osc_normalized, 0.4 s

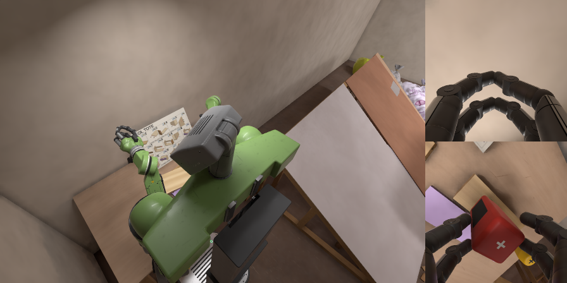R 536 -498 198, 14 -20 -97, 72 -65 24, 58, tips 19 -37 146, 18 37 146, -18 37 146, -18 -37 147. L 583 72 494, 100 -7 1, 6 89 46, 0, tips 19 2 145, 18 -6 147, -18 -5 145, -18 3 145. Base. Camera -171 251 1158, 47 -49 -74, -70 -71 3

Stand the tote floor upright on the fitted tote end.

[-0.005, -0.006, 0.307, 0.000, 0.000, 0.000, 0.08, 0.000, 0.000, 0.000, 0.000, 0.000, 0.000, 0.000, 0.000, 0.000, 0.000, 0.000, 0.000, 0.000, 0.000, 0.000, 0.000, 0.000, 0.000, 1.00, 0.000, 0.000, 0.000, 0.000, 0.000, 0.000, 0.000, 0.000, 0.000, 0.000, 0.000, 0.000, 0.000, 0.000, 0.000]
